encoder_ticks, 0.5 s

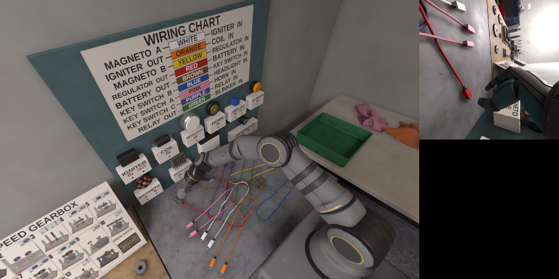R joints 5 62 23 76 44 37 -153, 579 220 59, 49 19 -85, -37 93 0, 12, tips 13 22 104, 13 57 105, 5 37 62. Torso joints 595. Base. Camera 124 338 800, 60 -41 -69, -63 -77 -8
2100,2750,2306,2911,2547,2470,309,12,13,22,104,13,57,105,5,37,62,595,0,0,2048

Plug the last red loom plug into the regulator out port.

2101,2785,2308,2890,2547,2463,293,12,14,23,104,13,57,105,5,37,62,595,0,0,2048
